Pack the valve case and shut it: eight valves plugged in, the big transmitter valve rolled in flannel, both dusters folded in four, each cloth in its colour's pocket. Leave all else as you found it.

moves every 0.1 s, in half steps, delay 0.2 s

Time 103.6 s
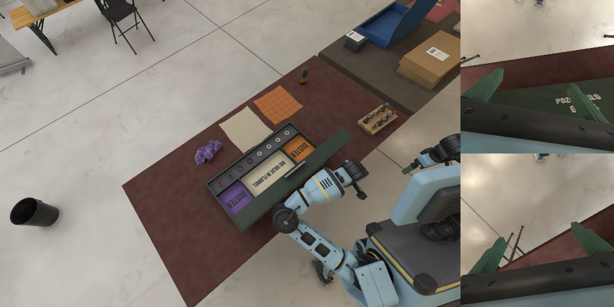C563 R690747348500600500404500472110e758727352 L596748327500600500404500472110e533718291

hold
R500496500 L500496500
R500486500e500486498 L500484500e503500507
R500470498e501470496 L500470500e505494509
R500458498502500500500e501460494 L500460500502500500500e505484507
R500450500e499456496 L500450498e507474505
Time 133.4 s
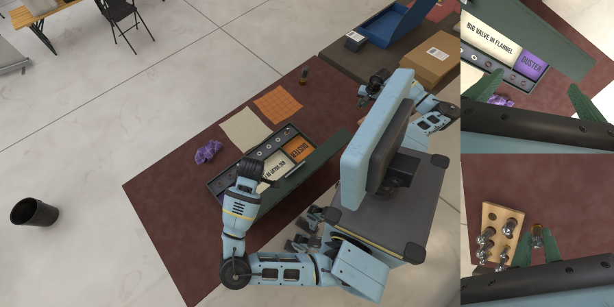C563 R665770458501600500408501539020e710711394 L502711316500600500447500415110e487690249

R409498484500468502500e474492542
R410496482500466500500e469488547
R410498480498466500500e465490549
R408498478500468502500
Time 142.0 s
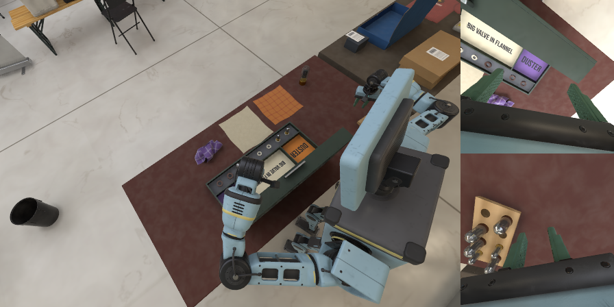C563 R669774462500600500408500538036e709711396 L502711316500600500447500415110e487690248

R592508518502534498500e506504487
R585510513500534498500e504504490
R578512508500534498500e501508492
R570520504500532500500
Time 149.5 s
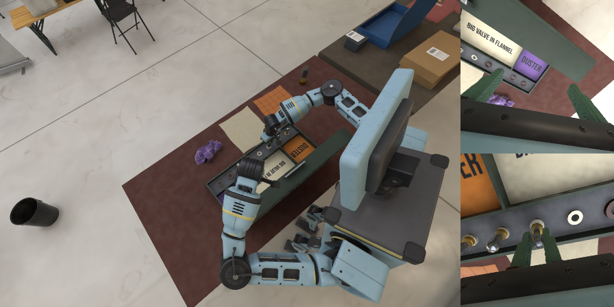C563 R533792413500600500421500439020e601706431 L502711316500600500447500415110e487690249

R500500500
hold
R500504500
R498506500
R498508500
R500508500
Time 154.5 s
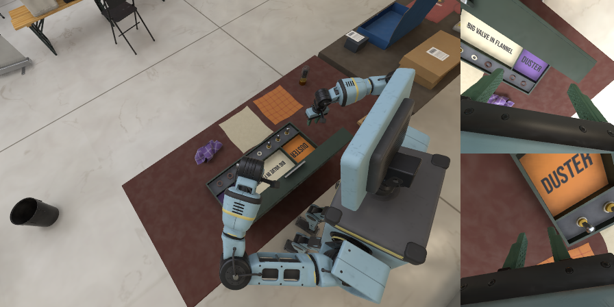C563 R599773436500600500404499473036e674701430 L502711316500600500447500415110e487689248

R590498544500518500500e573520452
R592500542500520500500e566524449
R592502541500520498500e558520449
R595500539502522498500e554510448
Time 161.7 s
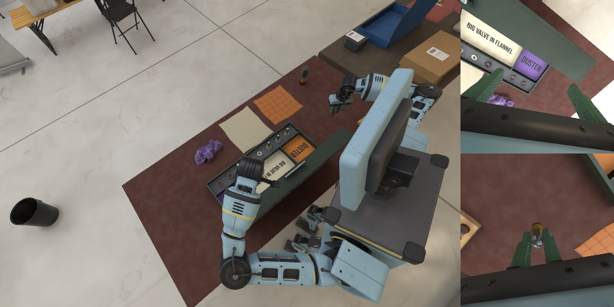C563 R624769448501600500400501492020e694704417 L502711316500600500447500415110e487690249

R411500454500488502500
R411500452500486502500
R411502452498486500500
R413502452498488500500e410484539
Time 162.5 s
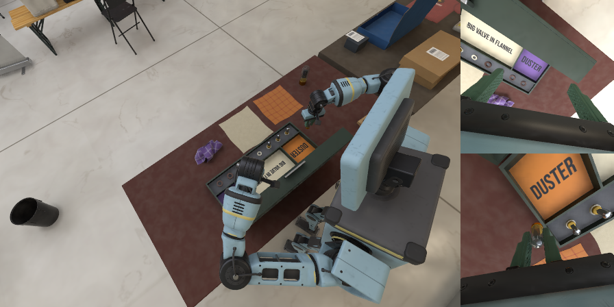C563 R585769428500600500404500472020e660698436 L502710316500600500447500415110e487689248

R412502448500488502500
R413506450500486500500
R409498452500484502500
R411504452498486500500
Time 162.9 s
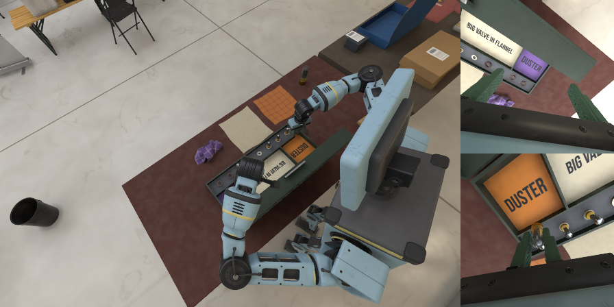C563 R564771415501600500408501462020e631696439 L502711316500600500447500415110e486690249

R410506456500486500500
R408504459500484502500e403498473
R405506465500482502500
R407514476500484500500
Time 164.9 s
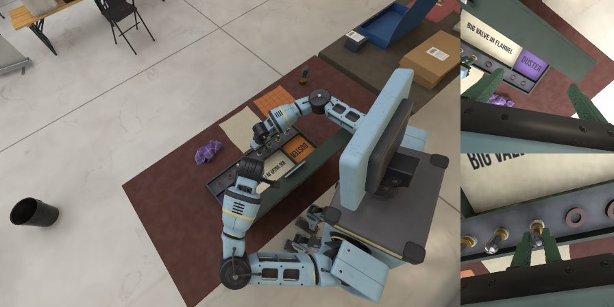C563 R517792402500600500421500439020e586710422 L502711316500600500447500415110e487690249

R502508500
R500508500
R500510500
R500508500
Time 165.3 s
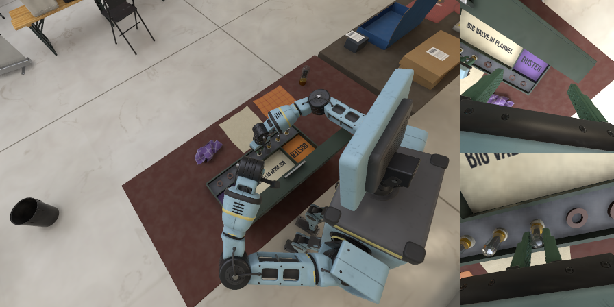C563 R517794402500600500421500439020e586711421 L502711316500600500447500415110e487690249

R500510500
R500514500
hold
hold
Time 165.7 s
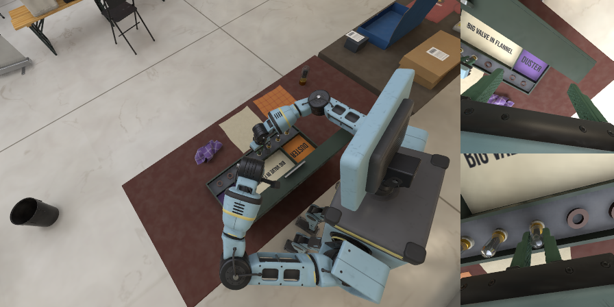C563 R517794402500600500421500439020e586711421 L502711316500600500447500415110e487690249

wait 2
R500510500
R500506500
R500502500
R500500500
R500498500
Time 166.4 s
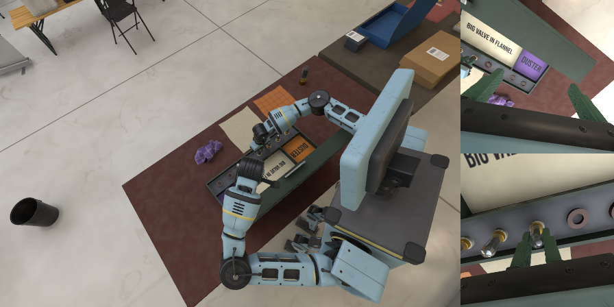C563 R517794402500600500421500439020e586711421 L502711316500600500447500415110e487690249

hold
hold
R500498500500500500526
hold
hold
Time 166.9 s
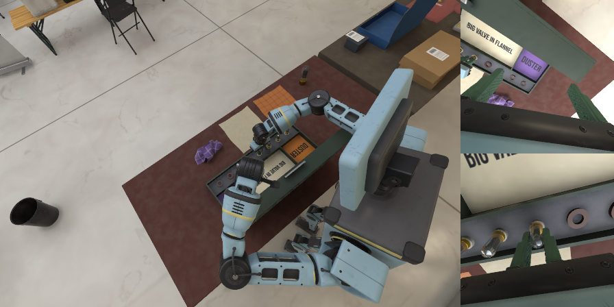C563 R517794402500600500421500439020e586711421 L502711316500600500447500415110e487690249

hold
hold
hold
hold
hold
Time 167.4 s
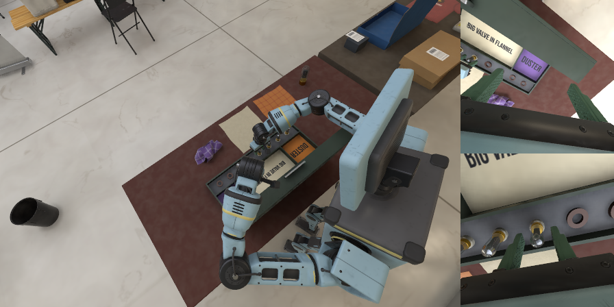C563 R517794402500600500421500439046e586711421 L502711316500600500447500415110e487690249

Re495488495
Re489474494
Re485466493
Re485470493
Re484466489
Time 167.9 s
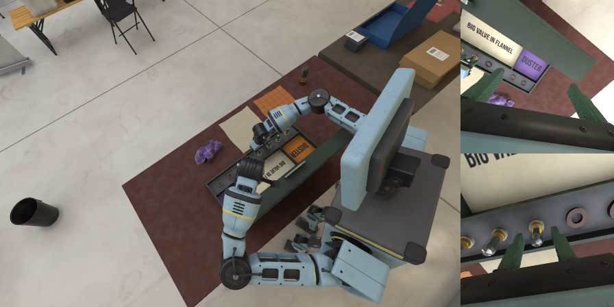C563 R517794402500600500421500439046e585707420 L502711316500600500447500415110e487690249

hold
hold
hold
hold
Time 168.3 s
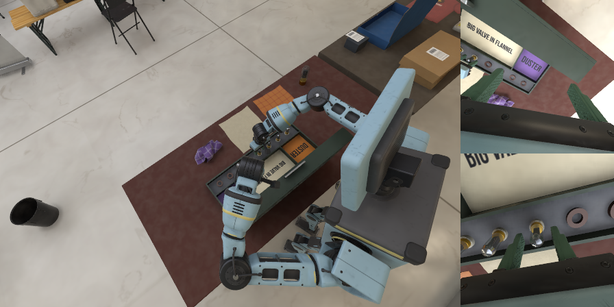C563 R517794402500600500421500439046e583702419 L502711316500600500447500415110e487689248

hold
hold
R500478500
R500454502e505466505
R502428500
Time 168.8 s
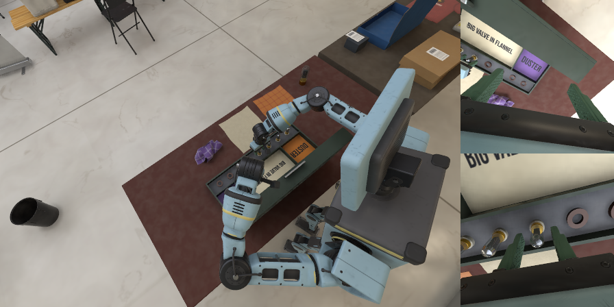C563 R517794402500600500421500439046e583702419 L502711316500600500447500415110e487689248

R511418498
R542426493
R573448490
R591468500500504498500
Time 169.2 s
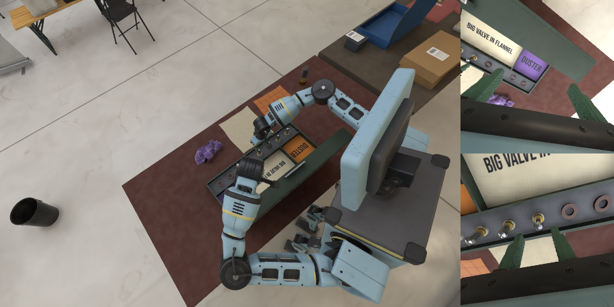C563 R519778401500600500421500439046e586693421 L502711316500600500447500415110e487689248

R596484511500508498500e577472538
R596494521498512500500e583480537
R594498531498516500500
R595498537500518498500e600510534
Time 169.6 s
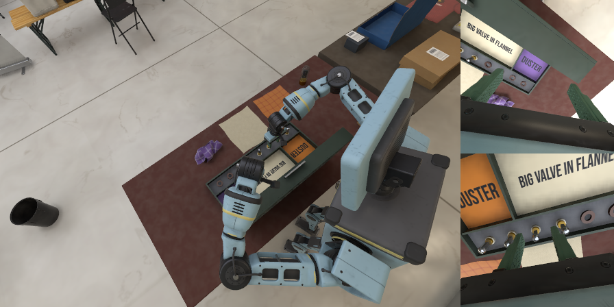C563 R538772402500600500419500442046e600685429 L502711316500600500447500415110e487690248

R592498541500516498500e603520528
R590498544500516498500e606522523
R587502546500516498500e611534517
R587500548500516500500
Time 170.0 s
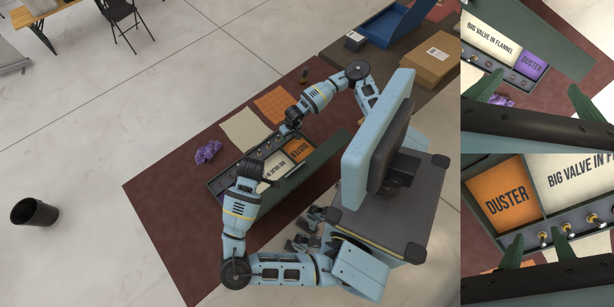C563 R558771411500600500412500453046e622686437 L502710316500600500447500415110e487689248

R587498550500516500500
R587498550500516498500
R587500550500514498500
R586500552500514500500
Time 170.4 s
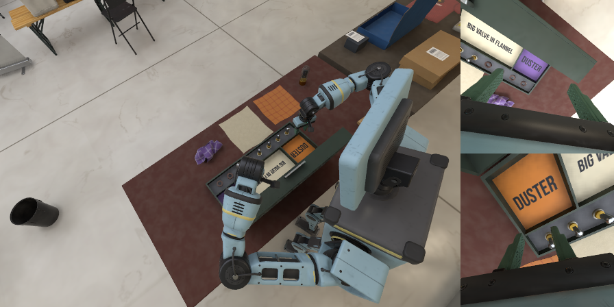C563 R577771421500600500407500464046e646692438 L502711316500600500447500415110e486690249

R584500553500516500500
R584498551500516498500
R586498552500514498500
R587500550500514500500
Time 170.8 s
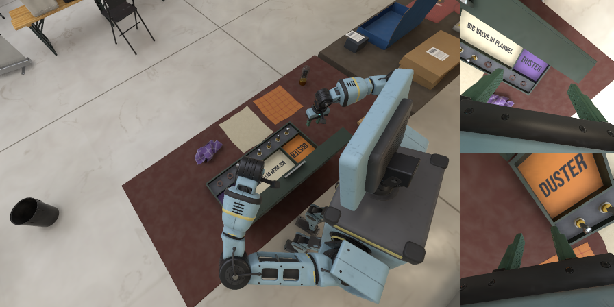C563 R596771433500600500403500475046e669699433 L502711316500600500447500415110e486690249

R587502548500516500500
R587500546500516498500
R587500546500516498500
R590500542500518498500
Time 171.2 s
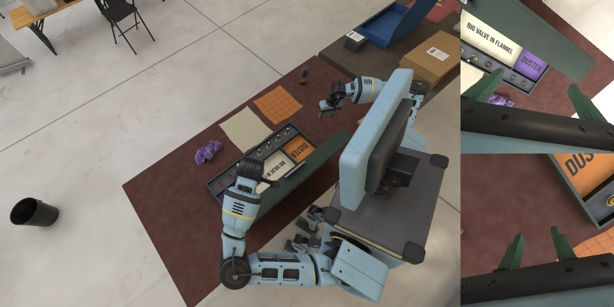C563 R615770443500600499401500486046e687706422 L502711316500600500447500415110e486690249

R590500540502520500500
R593500539502524500500e541520450
R593500537500526498500e534520455
R591502536500528498500e527514462
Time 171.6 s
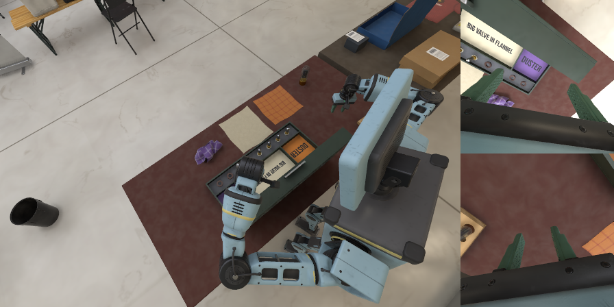C563 R635770453500600500400500500046e698709412 L502711316500600500447500415110e487690249

R593504535500528498500e525510464
R594504533500526500500e522508465
R594502531500526500500e517504473
R596502531500526498500e514502476
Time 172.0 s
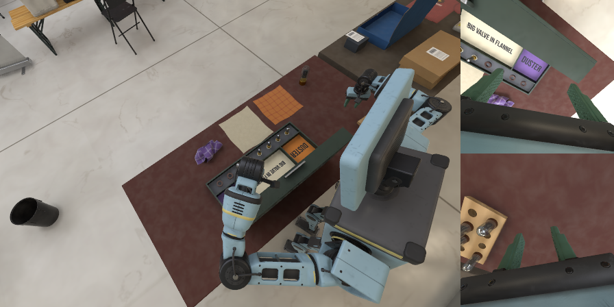C563 R655771460500600500402500521046e705713403 L502711316500600500447500415110e487690249

R596502529500526498500e512502480
R597502527500528500500e509502483
R597504525502528500500e506504489
R597506525502528498500e503502494
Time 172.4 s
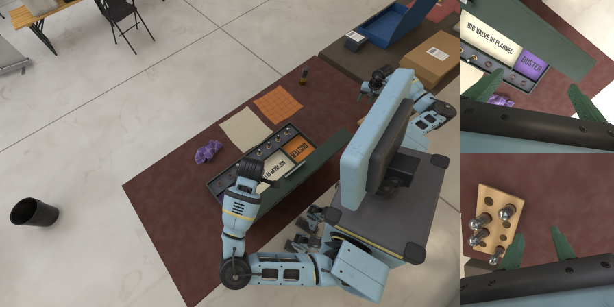C563 R679771468500600499409500542046e708714397 L502711316500600500447500415110e487690248

R595506525500530498500
R592508520500530498500
R591510516500532498500e497500506
R586514509500532500500e495510505
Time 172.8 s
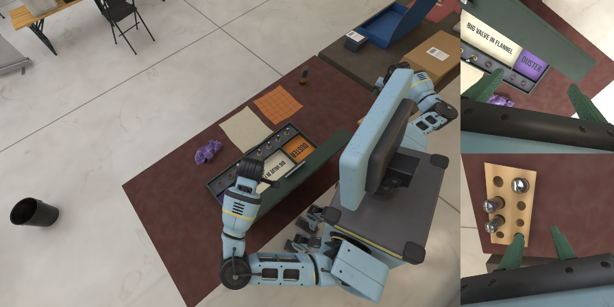C563 R697772472500600500419500559046e709714396 L502711316500600500447500415110e487690249

R576522505500530500500
R559548500500524498500
R539570499502516498500
R518574499502508498500
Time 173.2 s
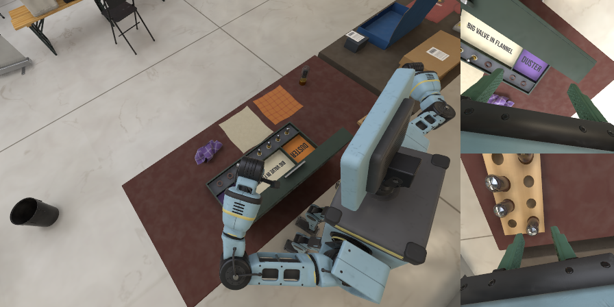C563 R715777474500600499435500576046e707715398 L502711316500600500447500415110e487689248

R504566501e487532506
R498552502
R500538500
R500518500
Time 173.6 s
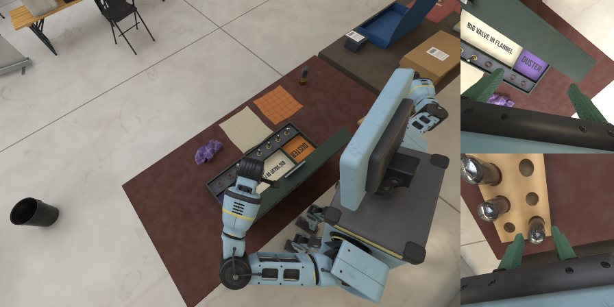C563 R718792474500600500439500579046e705720400 L502711316500600500447500415110e487690249

hold
hold
hold
R500500500500500500495
hold
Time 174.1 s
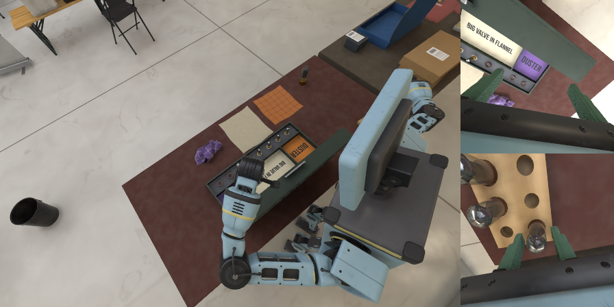C563 R718796474500600500439500579046e704722400 L502711316500600500447500415110e486690249

R500500500500500500495
R500500500500500500495
hold
R500500500500500500495
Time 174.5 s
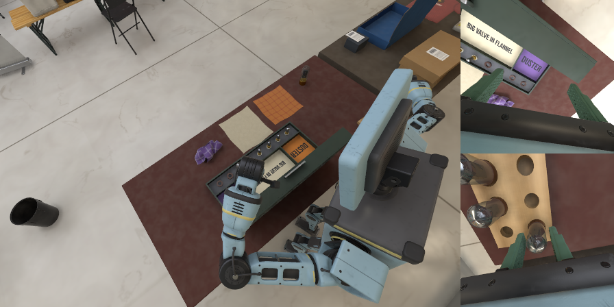C563 R718796474500600500439500579036e704722400 L502711316500600500447500415110e486690249

hold
R500500500500500500495
hold
hold
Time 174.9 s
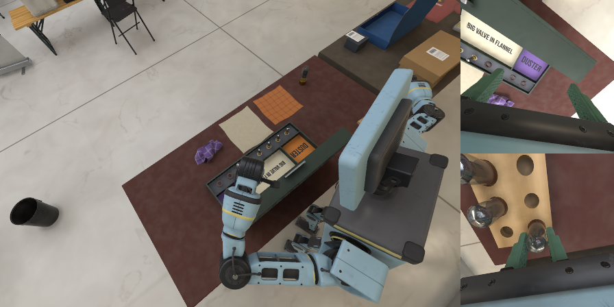C563 R718796474500600500439500579030e704722400 L502711316500600500447500415110e486690249

hold
R500500500500500500495
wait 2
R500490500
R500476500
R500456500
R498438500
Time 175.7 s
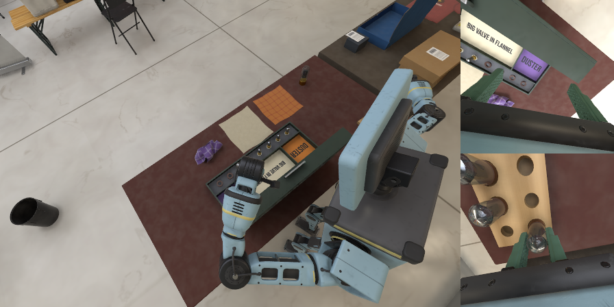C563 R718794474500600500439500579029e704722400 L502711316500600500447500415110e486690249

R496420499500498500500e514474488
R492408501500494500500
R473416503498488500500
R451434504498480500500
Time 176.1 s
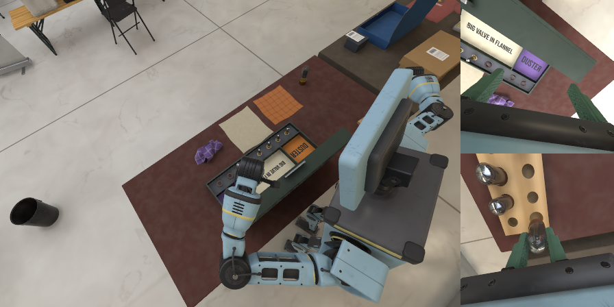C563 R718779474500600501438500578029e707716398 L502711316500600500447500415110e486690249

R431462500500474500500e505492497
R420484494500470502500e503504494
R409494488500466502500e503502494
R403496483498466500500e501500496
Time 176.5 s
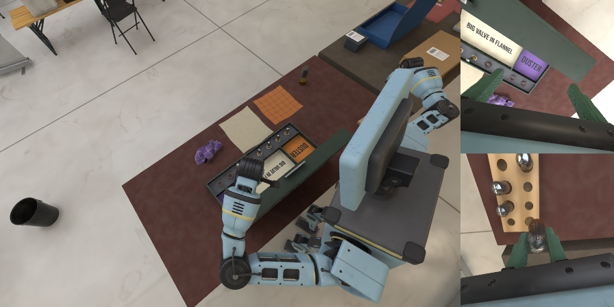C563 R706767474501600501426500567029e709711397 L502710316500600500447500415110e487690249

R400496478498468500500e497502504
R401498475500470502500e497502504
R399496472500472502500e497500506
R400496470500472502500e491502515
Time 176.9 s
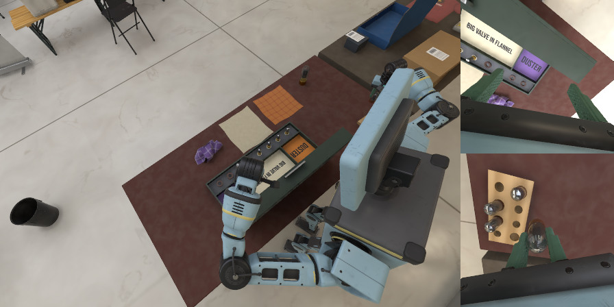C563 R685766470501600500412501547029e709712396 L502711316500600500447500415110e487690249

R402498471498474502500e488498520
R402500469498474500500e486498524
R402498469500474500500
R402498469500474502500
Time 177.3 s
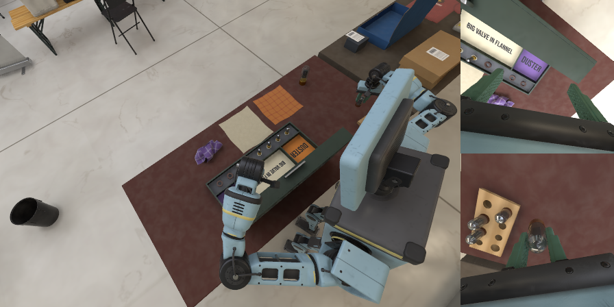C563 R664766463501600500404501528029e707712399 L502711316500600500447500415110e487690249

R402498467500472502500
R403498465500472500500e470490542
R403500461500472500500e466494543
R405500461500474502500e460490546
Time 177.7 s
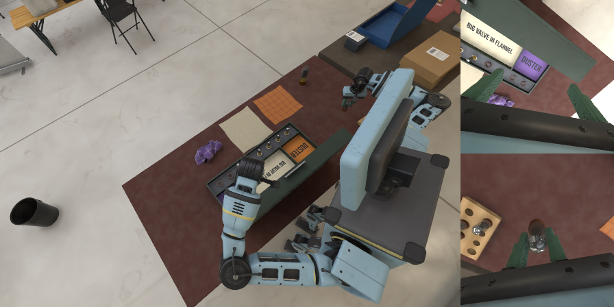C563 R640765455501600500400501505029e701709408 L502711316500600500447500415110e487689248

R406502457498476502500e457486547
R406500455500478502500e449482550
R408500456500478500500e442478553
R408502456500480500500
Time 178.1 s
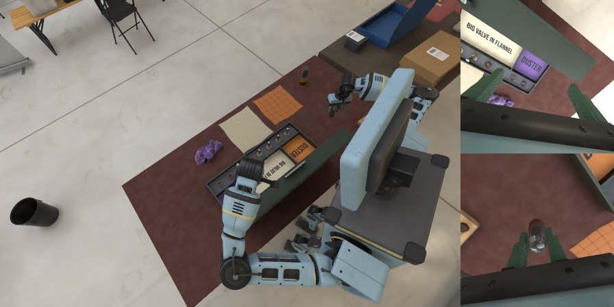C563 R622765447500600500401500489029e694707416 L502711316500600500447500415110e487690249

R406500457500480500500
R406498455500480502500
R407500451498480502500
R409498454500480502500
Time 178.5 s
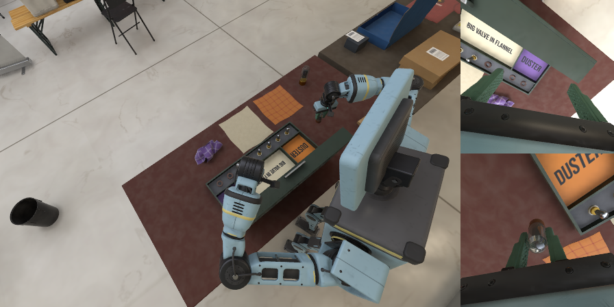C563 R601766437501600501404501473029e680702427 L502711316500600500447500415110e487690249

R411498454500480500500e403472534
R411498454500480500500
R409498452500480500500
R410500448500482500500
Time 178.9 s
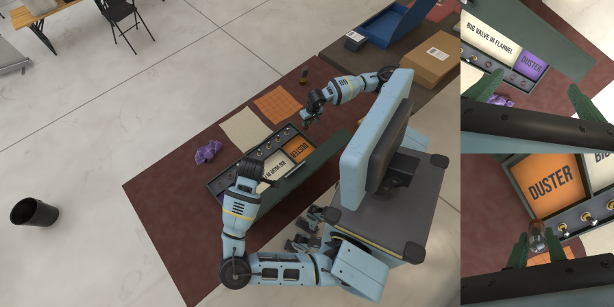C563 R582766427501600500409501459029e659696436 L502711316500600500447500415110e487690249

R412500448500488502500
R412502446500494502500e395486496
R412502444500496502500e396488490
R414500444500496500500e399492484
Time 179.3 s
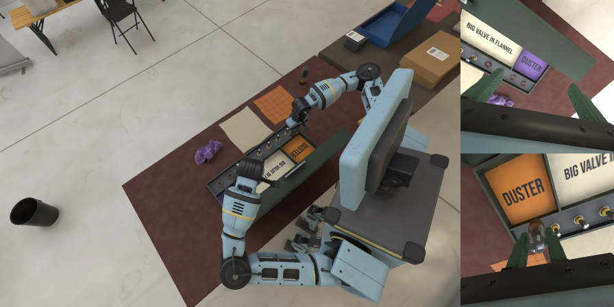C563 R562766415501600500414501449029e636693439 L502711316500600500447500415110e487690249

R416504445500496500500e400500478
R412500444500496502500e404500471
R412502444500494502500e405502463
R412504444500494500500e408504458
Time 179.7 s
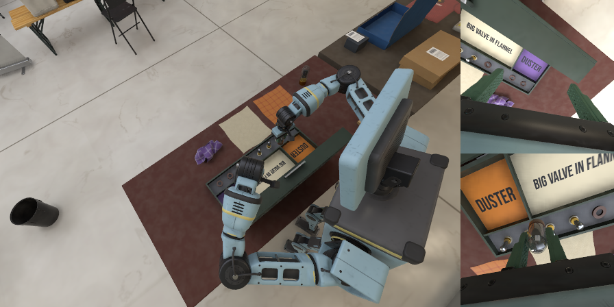C563 R543766403501600500415501447029e613691435 L502711316500600500447500415110e487690249

R412506448500496500500e409508452
R411510454500494502500
R410516468500494502500
R412530483500494502500
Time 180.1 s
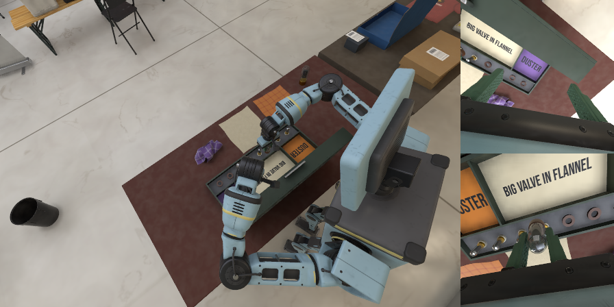C563 R524767391501600500417501444029e592692426 L502711316500600500447500415110e487690249

R420550502500494502500
R432568515
R461568515502496500500
R486560510
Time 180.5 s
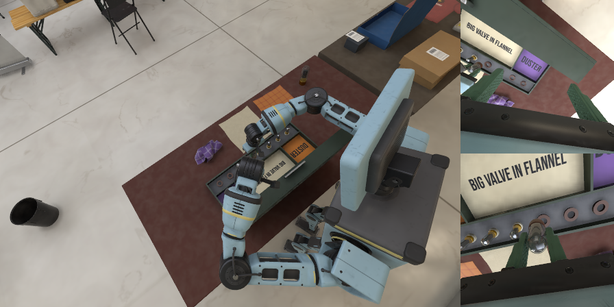C563 R504778389501600499420500440029e575702411 L502711316500600500447500415110e487690249

R499544506
R502530502500500502500
R500514502
hold
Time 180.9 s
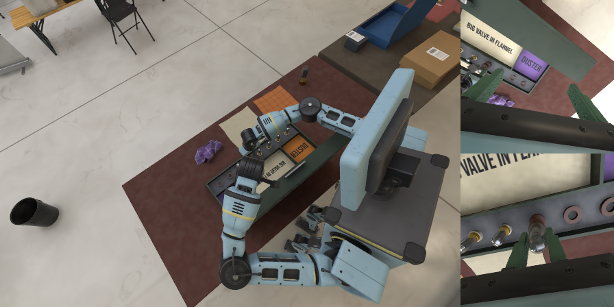C563 R502788390500600500421500439029e573708409 L502711316500600500447500415110e487690249

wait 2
R500502500
R498506502
R498508500
R498506500
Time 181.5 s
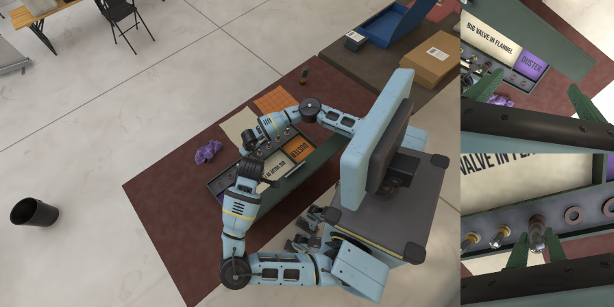C563 R502789390500600500421500439029e573709408 L502711316500600500447500415110e487690249

R500506500
R500508500
R500508500
R500510500
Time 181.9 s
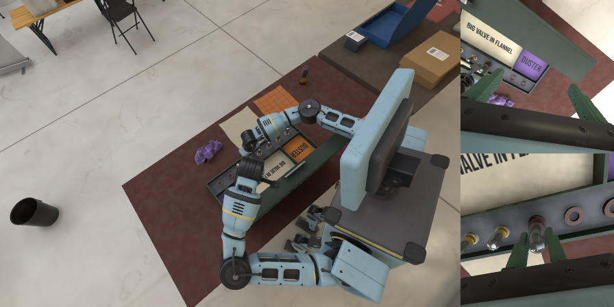C563 R502790390500600500421500439029e573710408 L502711316500600500447500415110e487690249

hold
hold
hold
R500510500
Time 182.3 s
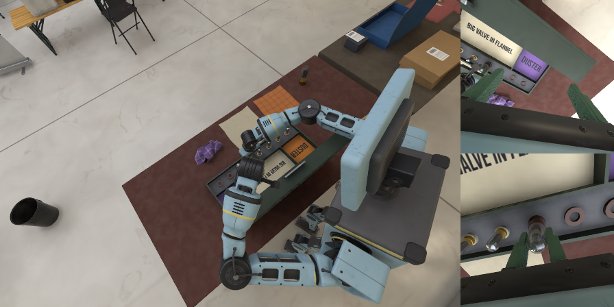C563 R502791390500600500421500439029e572710407 L502711316500600500447500415110e487690249

hold
R502512500
R502514500
R502516500
R502516500
R502514500
R502514500
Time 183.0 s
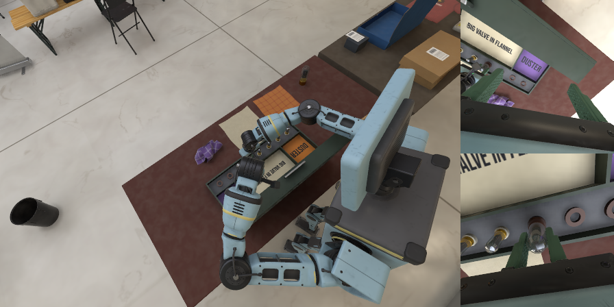C563 R502792390500600500421500439029e572710408 L502711316500600500447500415110e487690249

hold
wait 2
R502510500
R502506500
R502502500
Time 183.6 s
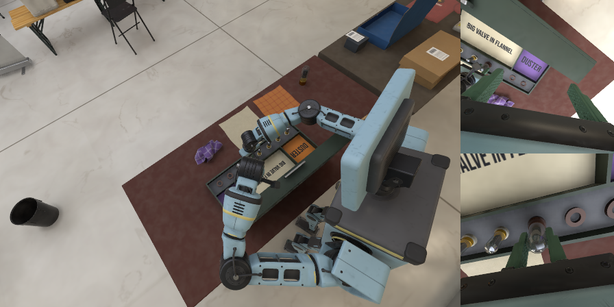C563 R502792390500600500421500439029e572711407 L502711316500600500447500415110e487690249

R502498502
hold
hold
hold
hold
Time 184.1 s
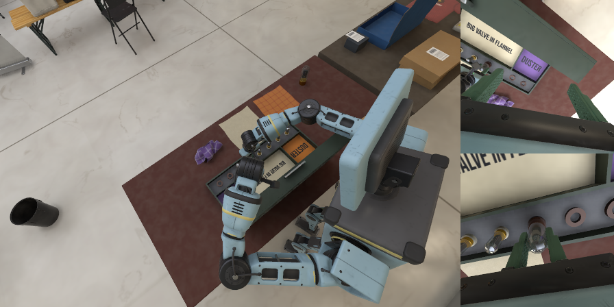C563 R502792390500600500421500439029e573711408 L502711316500600500447500415110e487690249

R502498500500500498517
hold
hold
hold
hold
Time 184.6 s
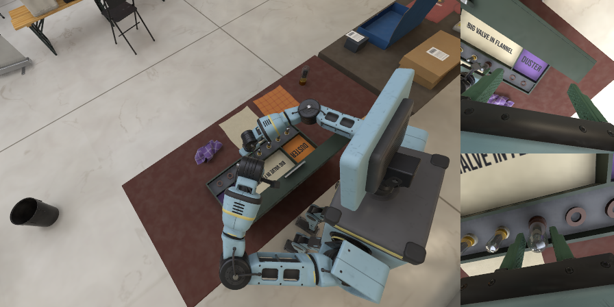C563 R502791390500600500421500439046e573710408 L502710316500600500447500415110e487690249

hold
R500480500
R500454500
R502428498
R513416496e515444521
